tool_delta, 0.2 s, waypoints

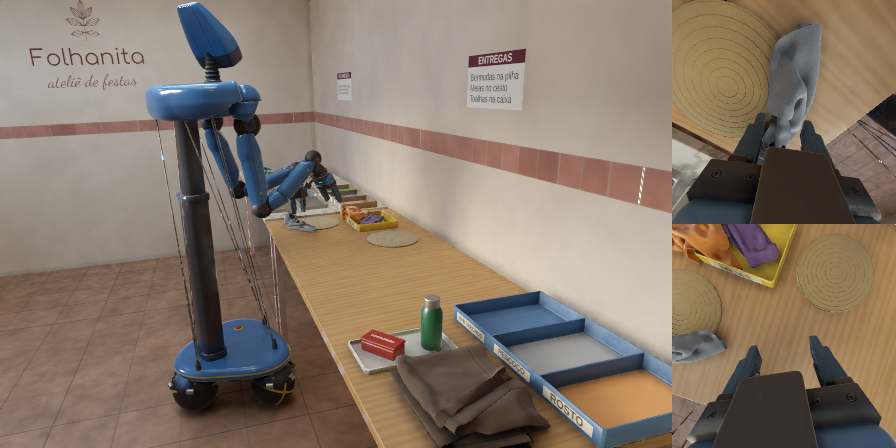R -33 508 2210, 36 90 24, 71 -10 -70, 70. L -221 625 2457, 0 100 0, -72 0 -70, 52. Base. Camera 720, -1 28 96, 100 4 0

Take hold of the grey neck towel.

R501501500 L500497506500500521497 B500500500
